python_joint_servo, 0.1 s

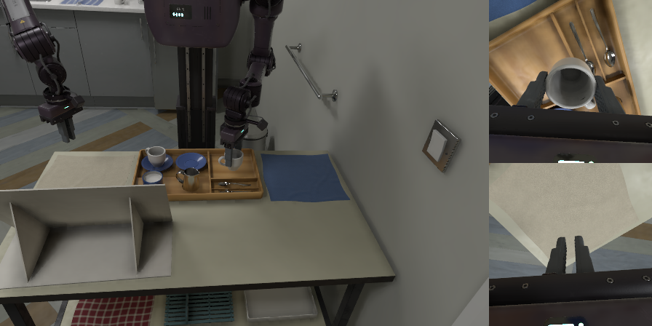R joints 90 93 -121 124 -64 -16 56, 286 -377 163, 0 0 -100, 87 -49 0, 11. L joints -25 4 -13 120 -22 -95 -83, 301 129 102, 0 0 -100, 88 -48 0, 61. Torso joints 900. Base. Camera 1239 42 758, -81 11 -58, 8 99 7
right.servo_j([1.574, 1.620, -2.105, 2.159, -1.114, -0.286, 0.983])
right.gripper.move(0.011)
left.servo_j([-0.439, 0.077, -0.233, 2.096, -0.382, -1.654, -1.449])
left.gripper.move(0.061)
torso.move(0.900)
base.move(0.000, 0.000, 0.000)

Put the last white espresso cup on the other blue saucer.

left.servo_j([-0.438, 0.110, -0.309, 2.100, -0.425, -1.655, -1.463])
left.gripper.move(0.056)
